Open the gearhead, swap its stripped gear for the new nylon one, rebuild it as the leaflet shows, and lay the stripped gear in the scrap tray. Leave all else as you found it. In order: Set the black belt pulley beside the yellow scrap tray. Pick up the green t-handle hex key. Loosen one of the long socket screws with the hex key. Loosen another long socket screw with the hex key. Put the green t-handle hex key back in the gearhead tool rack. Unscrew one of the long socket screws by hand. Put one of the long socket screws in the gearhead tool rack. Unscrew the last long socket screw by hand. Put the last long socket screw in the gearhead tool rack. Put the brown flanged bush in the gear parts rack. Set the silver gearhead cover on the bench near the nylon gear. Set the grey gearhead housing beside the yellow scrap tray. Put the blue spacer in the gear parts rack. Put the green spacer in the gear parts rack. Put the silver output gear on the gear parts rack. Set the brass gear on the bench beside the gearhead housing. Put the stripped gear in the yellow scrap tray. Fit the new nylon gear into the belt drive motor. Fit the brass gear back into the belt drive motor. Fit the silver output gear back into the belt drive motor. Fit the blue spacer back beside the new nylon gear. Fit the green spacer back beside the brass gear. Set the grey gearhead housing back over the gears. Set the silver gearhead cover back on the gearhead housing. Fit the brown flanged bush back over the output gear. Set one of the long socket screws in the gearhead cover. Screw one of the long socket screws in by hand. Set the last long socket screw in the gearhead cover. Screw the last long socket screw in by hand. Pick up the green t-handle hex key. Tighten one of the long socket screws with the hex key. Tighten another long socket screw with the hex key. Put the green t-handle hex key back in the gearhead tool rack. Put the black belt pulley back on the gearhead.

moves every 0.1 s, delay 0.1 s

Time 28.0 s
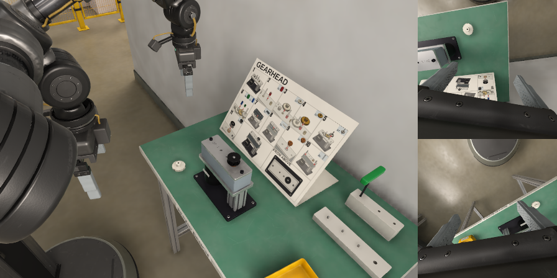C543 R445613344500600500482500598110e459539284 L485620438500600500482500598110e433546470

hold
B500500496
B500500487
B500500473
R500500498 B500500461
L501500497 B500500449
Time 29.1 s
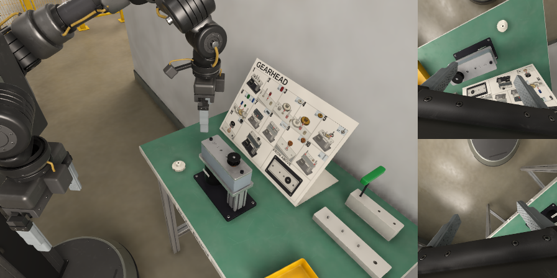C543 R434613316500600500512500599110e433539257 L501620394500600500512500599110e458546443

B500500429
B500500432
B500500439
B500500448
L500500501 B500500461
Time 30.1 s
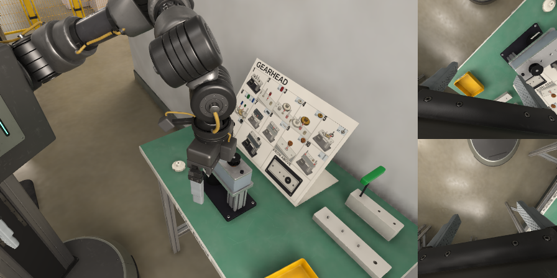C543 R414613292500600500543500590110e390539235 L502620344500600500543500590110e479546400

B535500501
B545500501
R504501498 B552500501
L501501500 B559500500
B563500500
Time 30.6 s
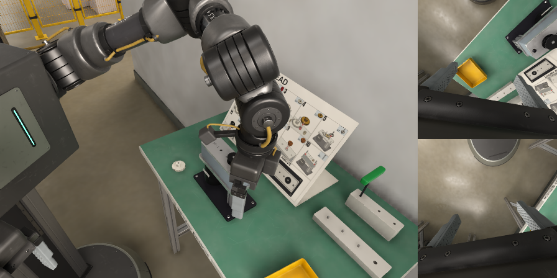C543 R435613282500600500543500590110e409539226 L523620335500600500543500590110e497546392

B564500500
B562500500
B560500500
B553500500
B545500500
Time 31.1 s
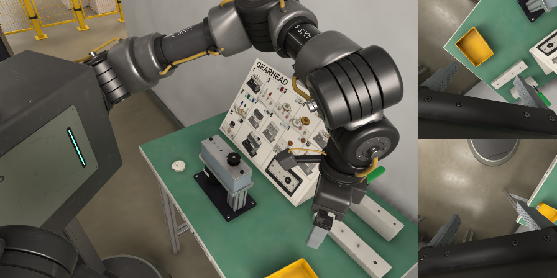C543 R467613267500600500543500590110e440539212 L555621320500600500543500590110e528546377

B535500500
B525500500
B513500500
B503500502
B499500508
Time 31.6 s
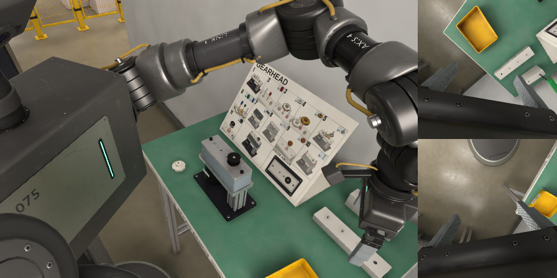C543 R480613261500600500543500590110e455539204 L568621314500600500543500590110e544546370

B499500515
B500500523
B500500530
L502501501 B500500536
B500500543
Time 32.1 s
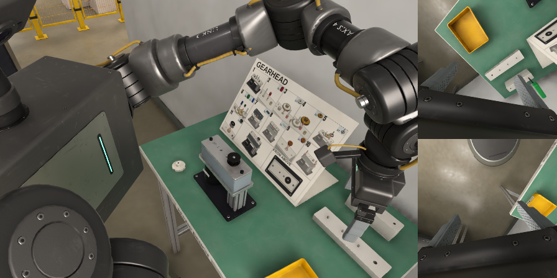C543 R485613266500600500536500593110e464539207 L568621326500600500536500593110e541546378

L498499502 B500500549
L499499502 B500500555
R501500501 B500500561
B500500566
B500500570
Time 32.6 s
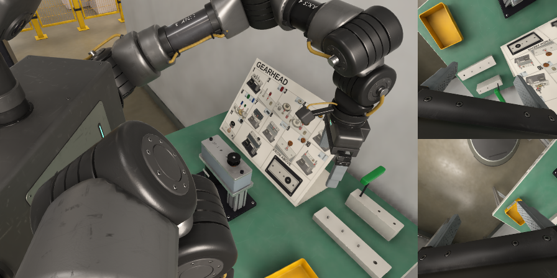C543 R497613282500600500516500599110e488539219 L566620358500600500516500599110e530546402

L499500501 B500500573
B500500575
B500500580
B500500581
R499500501 B500500583
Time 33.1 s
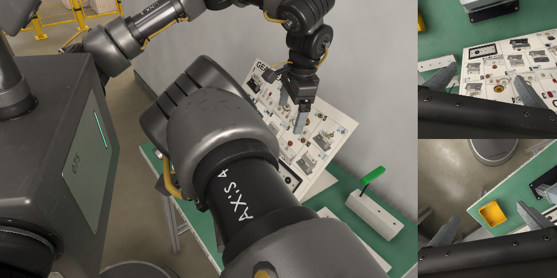C543 R509613308500600500487500599110e517539244 L553620401500600500487500599110e506546432

B500500582
L499499500 B500500584
B500500583
B500500581
B500500579
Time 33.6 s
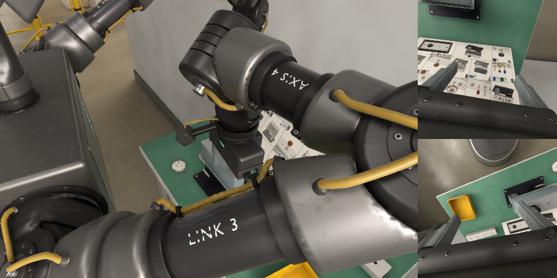C543 R512613339500600500456500590110e540539281 L525620440500600500456500590110e471546455

B500500576
B500500571
B500500568
B500500565
L500500499 B500500559
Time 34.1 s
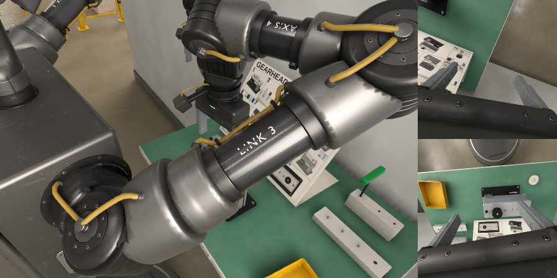C543 R507613365500600500433500575110e550539318 L492620467500600500433500574110e434546466

B500500554
B500500547
R501500499 L501499499 B500500542
B500500535
R501500499 B500500528
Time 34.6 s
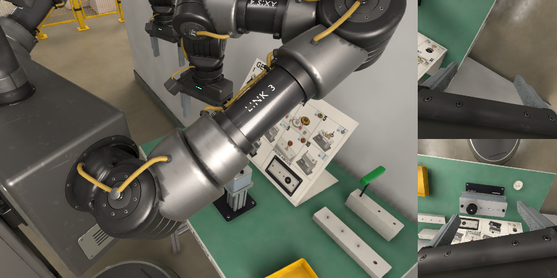C543 R499613382500600500421500561110e550539345 L466620478500600500421500561110e408546467

L501500499 B500500521
B500500513
R501500499 L502500499 B500500506
hold
hold
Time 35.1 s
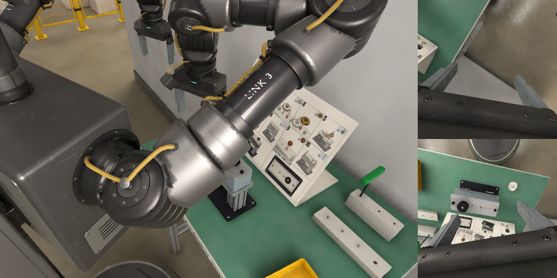C543 R497613386500600500417500556110e549539354 L458620481500600500417500556110e399546466

hold
hold
hold
R500497500 L500497500
R500492500e500492500 L500492500e500492500
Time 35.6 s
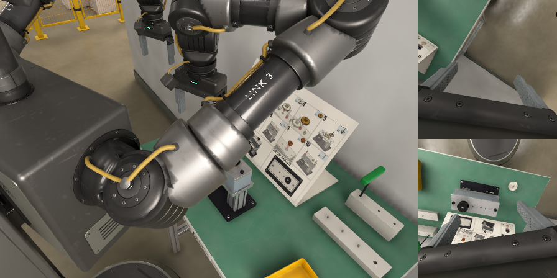C543 R497613386500600500417500556110e549539354 L458620481500600500417500556110e399546466

R500486500e500485500 L500486499e500485500
R500480499e500480500 L500479499e500480500
R499475499e500477499 L499474500e500477499
R500472500e499475498 L500472500e500475499
R500475500e499476499 L500475500e500476499
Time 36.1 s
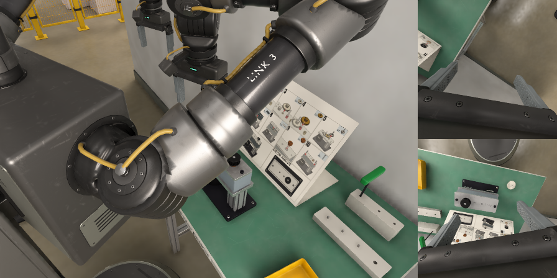C543 R497603386500600500417500556110e549532354 L458611481500600500417500556110e399539466

R500478500e500478500 L500478500e500478500
R500479500e500478500 L500478500e500478500
R500478500e500478500 L500477500e500478500
R500478500e500479500 L500479500e500478500
R500478499e500479500 L500479500e500479500
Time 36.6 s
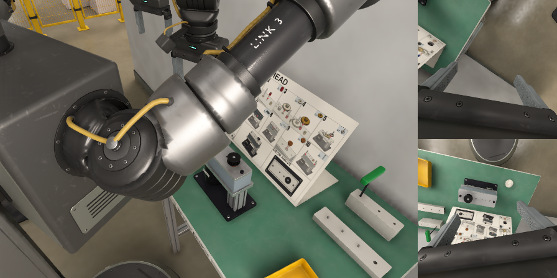C543 R497592386500600500417500556110e549520353 L458599481500600500417500556110e399527466

R500480499e500479501 L500480500e500479500
R500479500e500478501 L500478500e500478500
R500477500e500477500 L500477500e500477500
R500477500e500477500 L500477500e500478500
R500478500e500478500 L500478499e500478500
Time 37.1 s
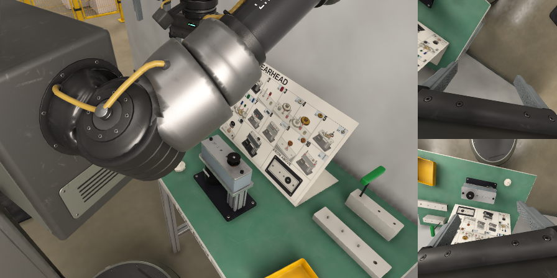C543 R497581386500600500417500556110e549509353 L458589481500600500417500556110e399516466

R500478500e500478501 L500478499e500478500
R500480500e500479502 L500480500e500479501
R499486500e501483503 L500486500e500483502
R499493500e501491502 L500493500
hold
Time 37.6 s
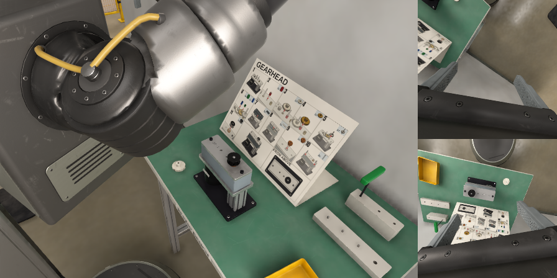C543 R497572386500600500417500556110e549499354 L458579481500600500417500556110e399506466

hold
hold
hold
R501501499500502500460
R502505499500505500460e501497497
R504511498500510500460e501495495
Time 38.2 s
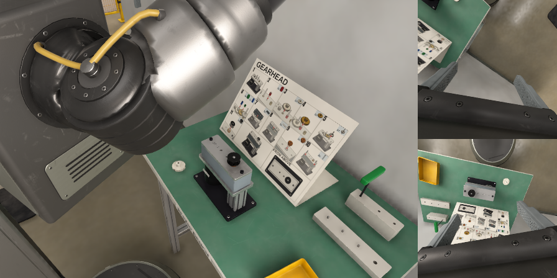C543 R497572386500600500418500557110e550498354 L458579481500600500417500556110e399505466

R505515498500515500460e501495494
R507518497500518500470e502498494
R508519497500519500500e502499494
R508520497500520500500e501499495 L500499500
R507521498500520500500e501499497
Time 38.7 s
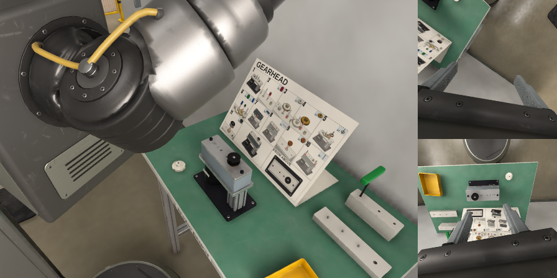C543 R500580385500600500435500576060e550497352 L458579481500600500417500556110e399505466

R507521498500519500500e501500499
R508520497500520500500e504505500
R508520497500520500500e507511501
R508520497501520500500e508514502
R508521498501520500500e507515503
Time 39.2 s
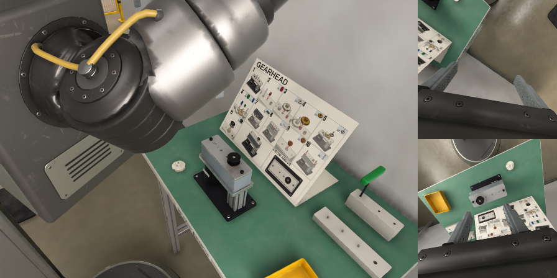C543 R503590384500600500464500593060e551499351 L458579481500600500417500556110e399505466

R507520498500520500500
R506520498500519500500
R506521497500519500500
R506522496500520500500
R506521496500520500500
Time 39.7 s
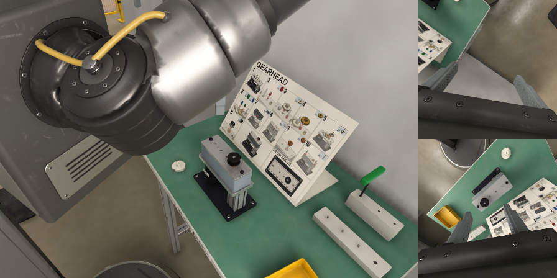C543 R507600383500600500498500600060e555507353 L458579481500600500417500556110e399505466

R507521497500520500500
R507521497500520500500
R507521497500520500500
R508521497500520500500e505515500
R508520497501520499500
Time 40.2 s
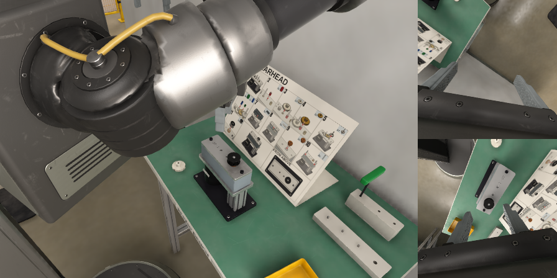C543 R510611381500600500532501595060e559516354 L458579481500600500417500556110e399505466

R507521496500520499500
R507521497500519500500
R507522498500520500500
R507521498501520500500
R506520497500520500500
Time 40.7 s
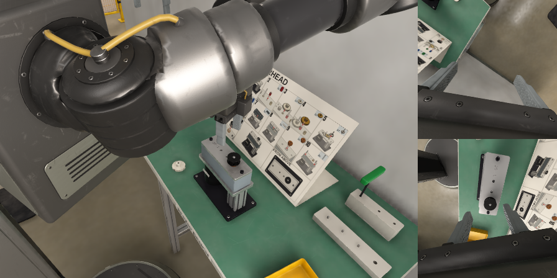C543 R514622380500600500563500578060e561525354 L458579481500600500417500556110e399505466

R507519496500519500500
R507518497500517500500
R506514498501512500500
R503509499500508500500
R501504499500504500500
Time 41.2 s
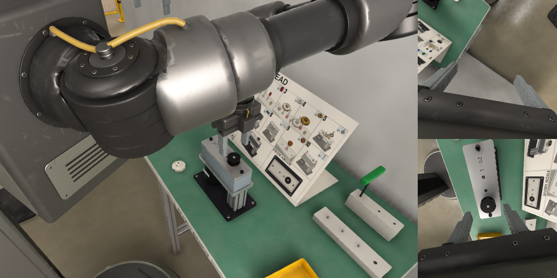C543 R517631378500600500583500556060e564533352 L458579481500600500417500556110e399505466

hold
hold
hold
hold
R500504500500500500490
R500510500
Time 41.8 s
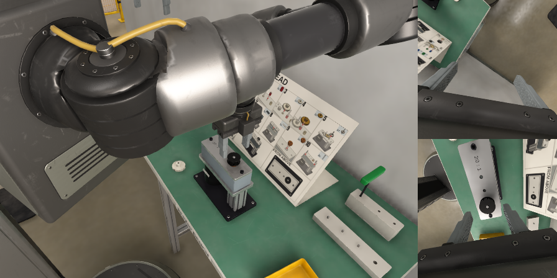C543 R518632378500600500585500553060e564534352 L458579481500600500417500556110e399505466

R500517499
R500521499
R500520500
R500515500
R500508500
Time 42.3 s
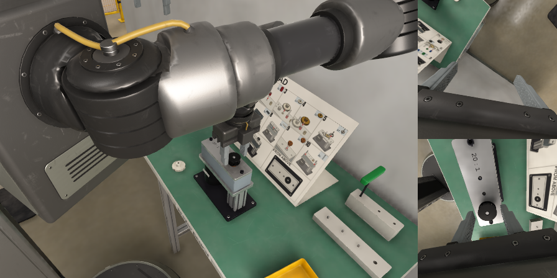C543 R518640378500600500585500553050e564541353 L458579481500600500417500556110e399505466

hold
hold
hold
hold
R500500500500500500460
R500500500500500500460
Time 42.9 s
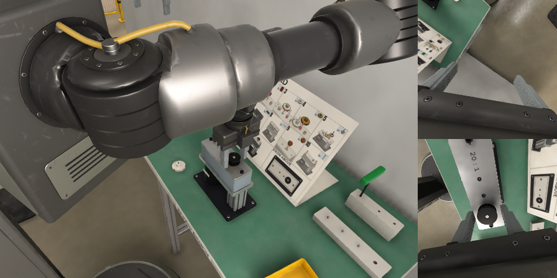C543 R518642378500600500585500553050e564543353 L458579481500600500417500556110e399505466

R500500500500500500460
R499500500500500500462
hold
hold
hold
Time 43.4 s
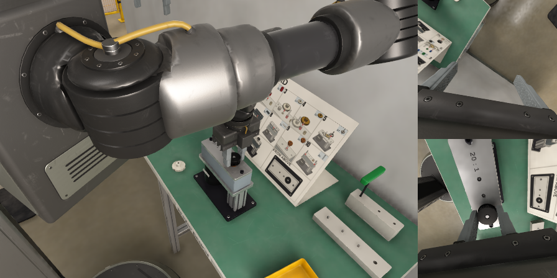C543 R518642378500600500585500553035e564543353 L458579481500600500417500556110e399505466

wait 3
R499500500
hold
hold
R499499500
R499497500
R499495500
R499494500
R499493500
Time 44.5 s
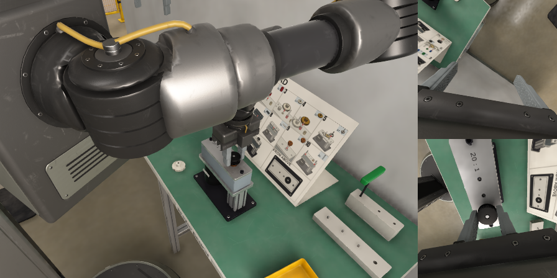C543 R518642378500600500585500553035e564542353 L458579481500600500417500556110e399505466

R499493500
R499494500
R498494500
R498494500
R498493500
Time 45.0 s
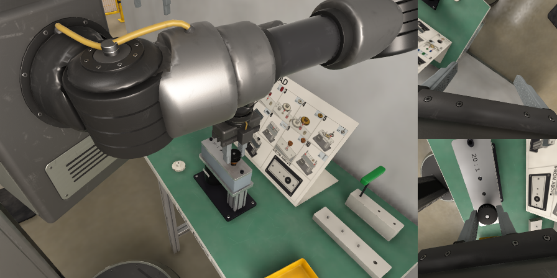C543 R518639378500600500585500553035e564540353 L458579481500600500417500556110e399505466

R499493499
R500495500
R501496500
hold
hold
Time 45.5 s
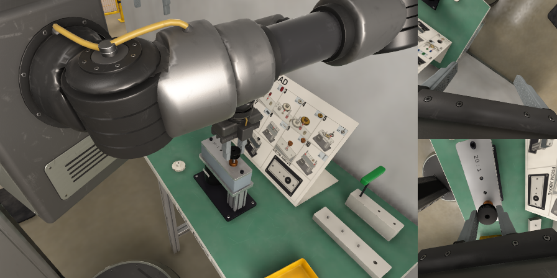C543 R517636378500600500585500553035e564538352 L458579481500600500417500556110e399505466

hold
R502500495
R506499488
R512499476
R518499466
R522499459
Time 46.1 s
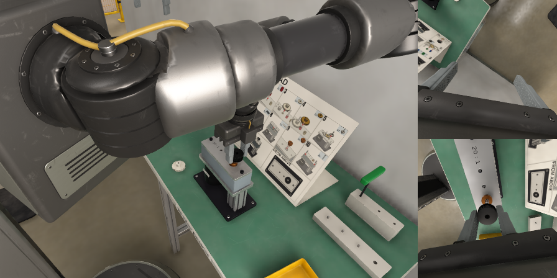C543 R520636374500600500585500553035e567538347 L458579481500600500417500556110e399505466

R525500457
R525502456
R525505456e509505433
R524512458e504510437
R521521462
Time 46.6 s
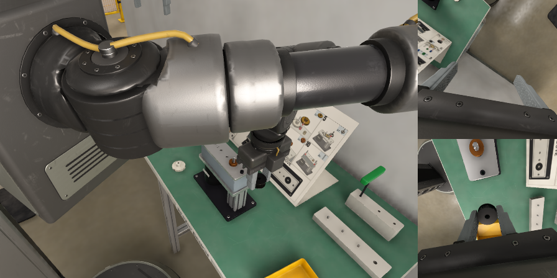C543 R532637352500600500585500553035e573541317 L458579481500600500417500556110e399505466

R517533469e498528452
R513542476
R509548485
R505550492
R502550497e496531501
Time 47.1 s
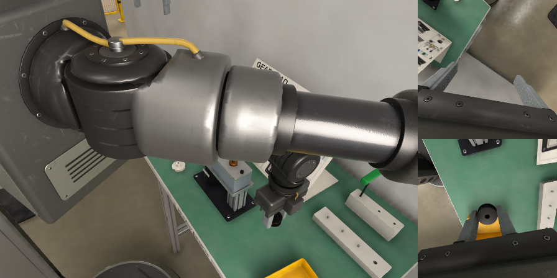C543 R539654338499600499585501553035e572553297 L458579481500600500417500556110e399505466

R500549499e496531505
R499547500e496528509
R498542501
R499531502
R499519501
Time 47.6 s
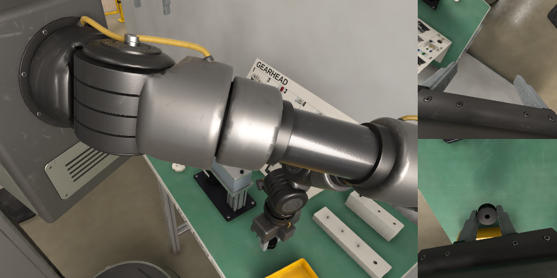C543 R540678337500600499585501553035e571567301 L458579481500600500417500556110e399505466

R500509501
hold
hold
hold
hold
hold
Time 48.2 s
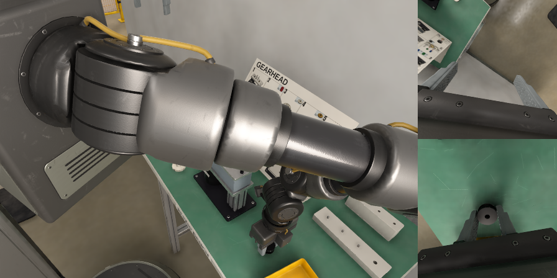C543 R540683337500600500585500553035e570570302 L458579481500600500417500556110e399505466

hold
R500499500
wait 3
R500500501
R500501501
R500502501
R500503500
hold
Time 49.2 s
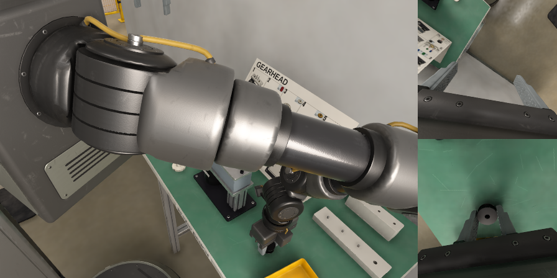C543 R540684338500600500585500553035e570570303 L458579481500600500417500556110e399505466

R500502500
R500502500
R500502500
R500502500
R500502500
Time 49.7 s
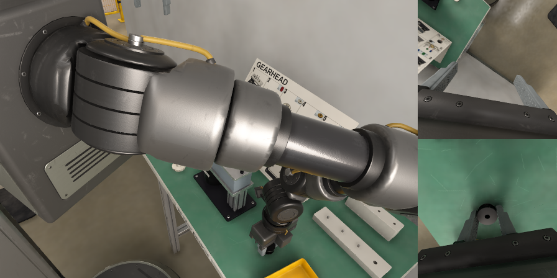C543 R540685338500600500585500553035e570571303 L458579481500600500417500556110e399505466

R500502500
R500500500
hold
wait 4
R500500500500500500515
R500500500500500500513
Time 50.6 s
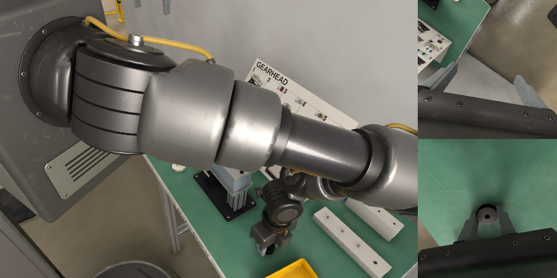C543 R540685338500600500585500553035e570571303 L458579481500600500417500556110e399505466

hold
hold
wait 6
R500494500
R500486500
R501476501
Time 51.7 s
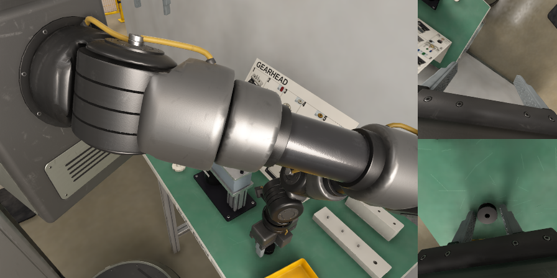C543 R540684338500600500585500553048e570571303 L458579481500600500417500556110e399505466

R501469501500501500500
R505467503500505500500
R511468504500509500492
R517473506500514500500
R520479507500517500500
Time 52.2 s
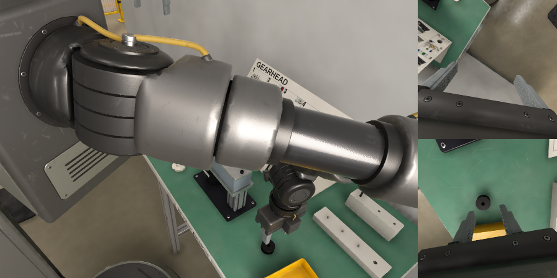C543 R543669339500600501589500545041e571563298 L458579481500600500417500556110e399505466

R522484507499518500500
R522486507499519500500
R523486507500520500500
R524485507500520500500
R524485507500520500500
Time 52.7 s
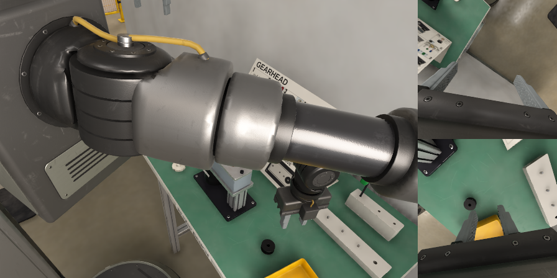C543 R554661342500600500599500514040e571557295 L458579481500600500417500556110e399505466

R523486508500519500500e501490501
R523486507500519500500
R523486508500519500500
R524486508500520500500
R524487508499520500500
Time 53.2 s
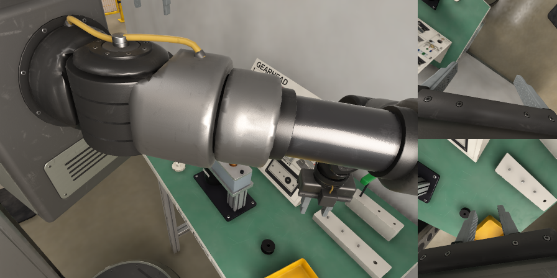C543 R566654346499600501598501481040e572553294 L458579481500600500417500556110e399505466

R525487508500520499500
R524487508500520499500
R523487507500520500500
R523486507500519500500
R525486508500519500500
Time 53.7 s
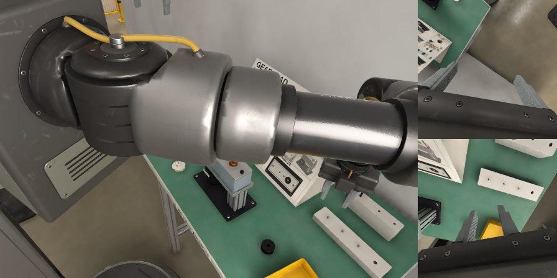C543 R578647350500600500585501448040e572550296 L458579481500600500417500556110e399505466

R527487510499519500500
R532489515499520500500
R535491521500518499500
R537495525500515499500e502497534
R536499527500511500500e501498541
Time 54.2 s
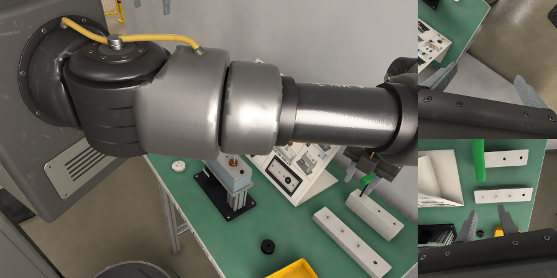C543 R593642357500600500565501424040e573549303 L458579481500600500417500556110e399505466

R536502530500509500500
R534503530500507499500
R526503523500505499500
R518502515500503499500
R508501506
